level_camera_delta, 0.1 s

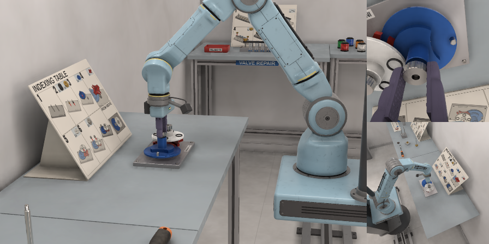R -79 500 1619, 0 100 0, -31 0 -95, 26. Base. Camera 1387, -1 28 96, 100 2 0

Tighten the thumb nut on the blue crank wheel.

R494500503499558500474 B500500500
